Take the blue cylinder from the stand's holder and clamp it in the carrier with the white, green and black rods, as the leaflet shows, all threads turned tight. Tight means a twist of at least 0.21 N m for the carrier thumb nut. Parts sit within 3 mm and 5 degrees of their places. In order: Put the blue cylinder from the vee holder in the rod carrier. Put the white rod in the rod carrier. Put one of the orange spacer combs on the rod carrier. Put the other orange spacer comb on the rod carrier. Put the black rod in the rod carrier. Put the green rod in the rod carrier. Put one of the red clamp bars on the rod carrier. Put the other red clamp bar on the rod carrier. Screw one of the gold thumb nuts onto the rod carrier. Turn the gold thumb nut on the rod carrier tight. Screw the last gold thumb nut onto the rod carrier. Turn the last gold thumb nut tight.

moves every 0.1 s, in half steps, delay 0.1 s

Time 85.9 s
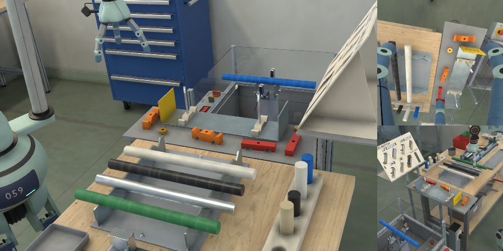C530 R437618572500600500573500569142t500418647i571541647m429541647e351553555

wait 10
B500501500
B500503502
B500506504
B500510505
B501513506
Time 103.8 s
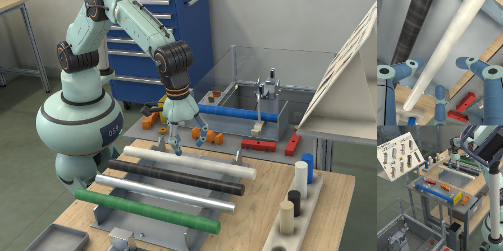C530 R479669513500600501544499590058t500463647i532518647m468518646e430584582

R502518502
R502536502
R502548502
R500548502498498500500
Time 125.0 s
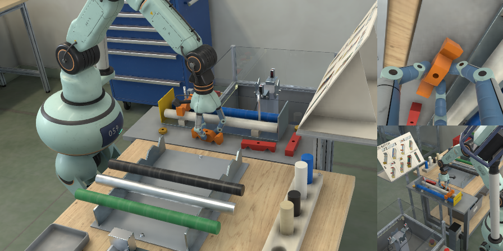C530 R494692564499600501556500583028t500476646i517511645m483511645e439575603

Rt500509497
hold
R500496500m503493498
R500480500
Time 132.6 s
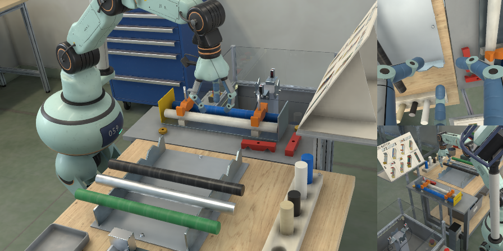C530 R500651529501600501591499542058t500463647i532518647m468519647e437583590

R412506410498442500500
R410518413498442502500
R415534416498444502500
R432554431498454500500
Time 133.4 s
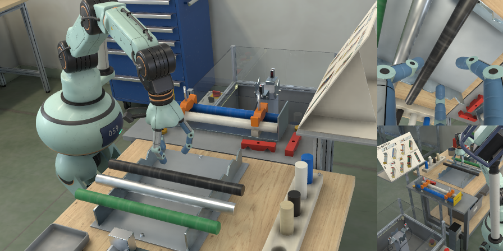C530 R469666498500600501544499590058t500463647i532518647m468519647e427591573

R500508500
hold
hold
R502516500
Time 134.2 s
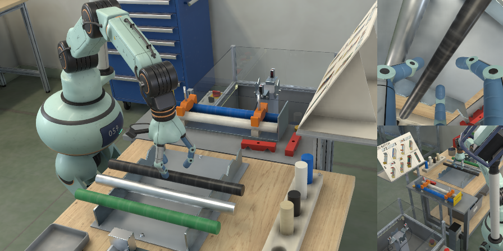C530 R469677498500600501543500590058t500463647i532518647m468519647e428593572

R500534500500500500500
R500518500
R500506500
hold
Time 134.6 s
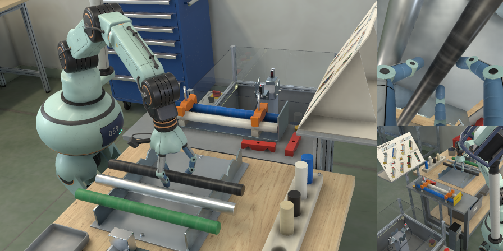C530 R469683498499600501543500590058t500463647i532518647m468519647e428596571

Rt500507500i495497500m505497500
Rt500513500i490494500m511493500
Rt500513500i490494500
Rt500513500i489494500m511493500
Rt500501499i489493499m499500499
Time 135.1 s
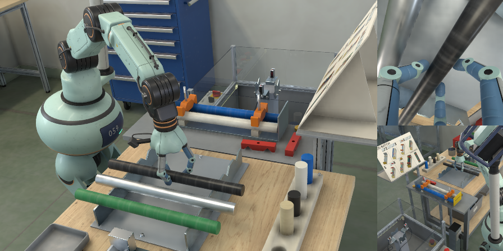C530 R469683498499600501543500590041t500472647i525515647m475515647e428596571

Rt500506498i496496498m505496498
R500502500t500511495i492492495m511491494
Rt500517493i487489492m518487491
Rt500518492i485488491m517487491
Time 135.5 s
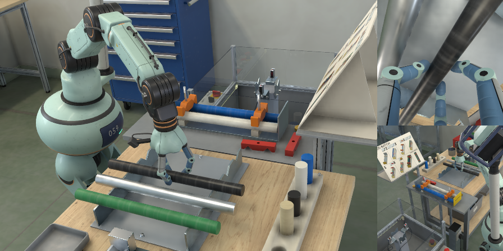C530 R469683498499600501543500590036t500473648i521514647m478514647e428596571

Ri487488493m513488493
Rt500517493i488489493m512489493
hold
hold
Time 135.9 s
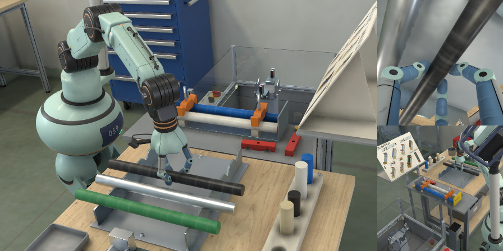C530 R469683498499600501543500590029t500474647i516513645m485513645e428596571

hold
hold
R500496500
hold
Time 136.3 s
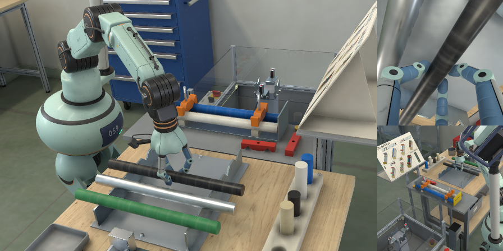C530 R469683498499600501543500590027t500474647i514513644m487513644e428596571

hold
R500496502
hold
R500494500
R500476500
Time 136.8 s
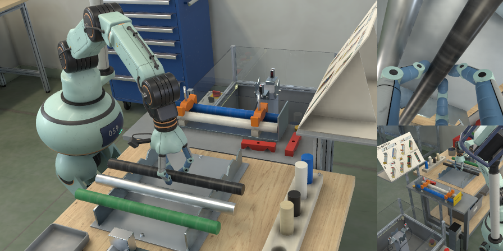C530 R469683498499600501543500590027t500474647i514513644m487513644e428596571

R498456500
R498442500
R501442504
R508454517
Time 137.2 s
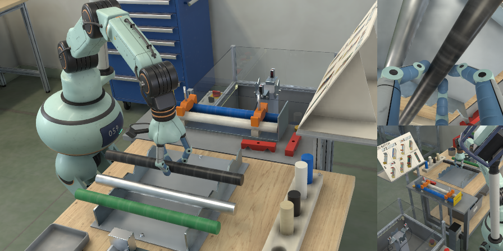C530 R469674498500600501543500590027t500474647i514513644m487513644e428593572

R518468535
R530478565
R540486592
R548490609
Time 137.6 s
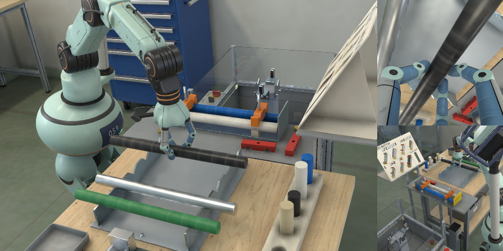C530 R474668508500600501543500590027t500474647i514513644m487513644e428586578

R550494612
R553496616
R553496614
R553496617
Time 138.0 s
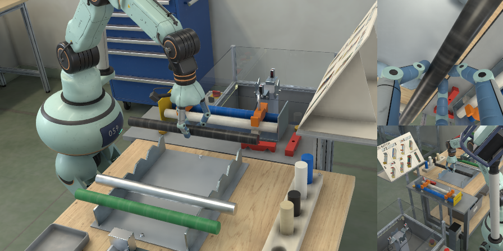C530 R485667533499600500543500590027t500474647i514513644m487513644e430575592

R551498614
R551498616502502500500
R553496614
R549496606
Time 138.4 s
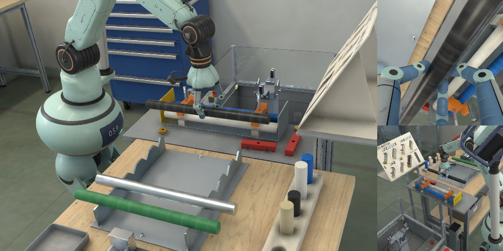C530 R496667558499600500544500590027t500474647i514513644m487513644e432570604

R543498595
R531498571
R523498548
R511496522
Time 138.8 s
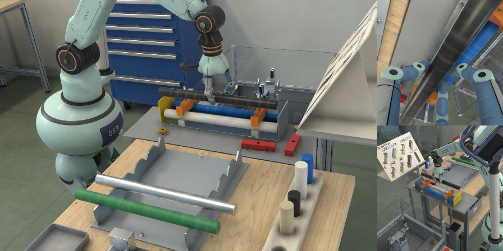C530 R504667577499600500544500590026t500474647i514513644m487513644e434568613

hold
R500498500
R500498500
hold
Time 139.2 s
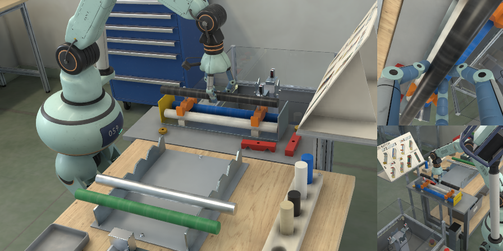C530 R505667578499600501544500590026t500474647i514513644m487513644e435568614

hold
hold
R500500498
hold
R500498500
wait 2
R498514500498500498500
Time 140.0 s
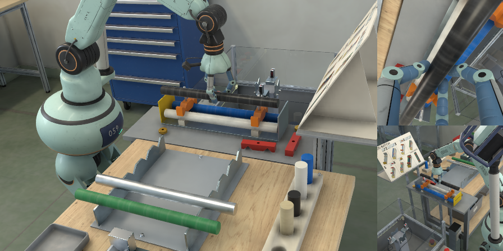C530 R505667578499600501544499590026t500474647i514513644m487513644e435568613

R498532500
R500538502
R500534500
R498526500
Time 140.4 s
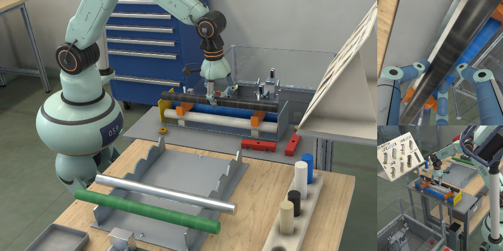C530 R505673578500600500544500590026t500474647i514513644m487513644e436569613

R498520500t500513495i494493496m507492496
Rt500504499i498497499m502497499
R500502500t500499500i501500500m499501500
Rt500497500i504501501m496502501
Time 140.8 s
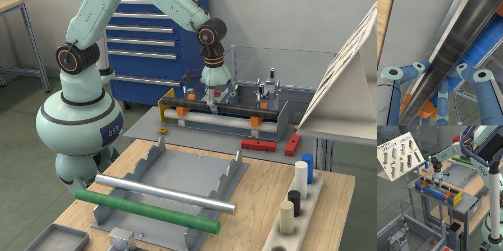C530 R505678578500600500544500590026t500473647i513513644m488513644e438570612

Rt500495499i505502500m495502500
Rt500491499i514505502m485504502
Rt500494499i514504502
Rt500498500i511502502m489502502
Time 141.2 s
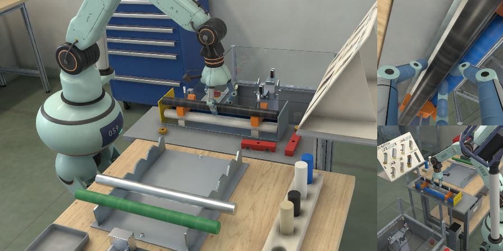C530 R505678578500600500544500590038t500467647i519516644m482516644e438570612

Ri505500501
hold
Rm498500500
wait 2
R500478500
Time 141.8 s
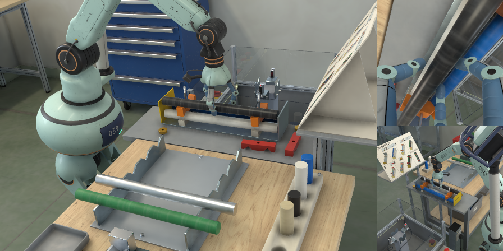C530 R505678578500600500544500590053t500465647i529517646m470518646e438570612

R500458498
R496452491
R490456480498502500500t500498500i503501500m498501500
R477466452497500503500
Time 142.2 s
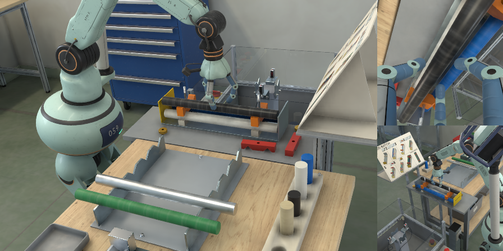C530 R504671577500600500544500590053t500465647i529517646m470518646e435568613

R463474424495500503500i502501500
R453484404491500504500
R449490392489500506500
R448496390491500506500
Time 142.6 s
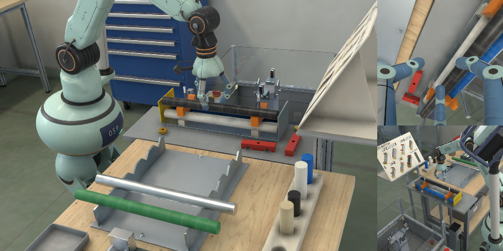C530 R497665563498600496544505589058t500463647i532518647m468519646e432567609

R448500390491500504500
R446502391489500504500
R446500389489500506500
R449500392489500506500
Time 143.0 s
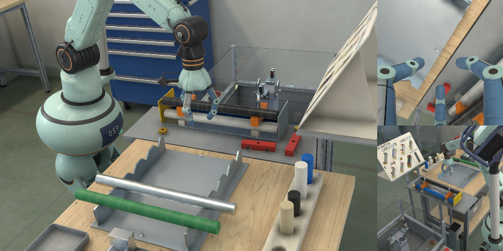C530 R486664538495599489544512589058t500463647i532518647m468519646e430570601

R449500392489500504500
R448500390489500504500
R448502390489500506500
R448502390489498506500
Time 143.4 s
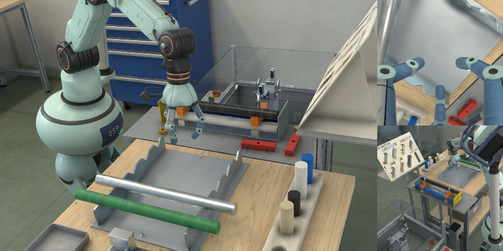C530 R475664514491598482543520588058t500463647i532518647m468519646e429576590

R448502390489498504500
R446504391489500504500
R447506393489500504500
R455512401491500504500
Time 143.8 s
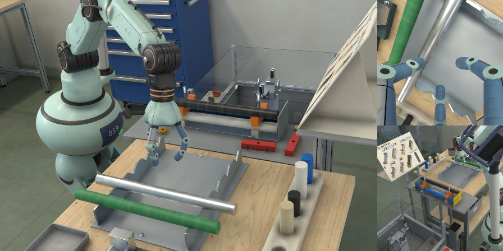C530 R463664490488596476542527587058t500463647i532518647m468519646e427585578

R461518414491500504500
R473526440
R485526466
R495516487496500501500
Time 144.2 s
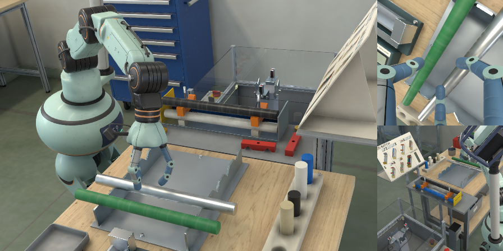C530 R455668472485595471541532585058t500463647i532518647m468519646e425597568

hold
hold
hold
R499518496
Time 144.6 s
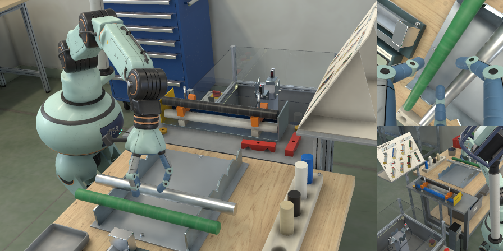C530 R454670471485594470541534585058t500463647i532518647m468519646e425598567

R496534491
R495544487
R495548485
R493544487
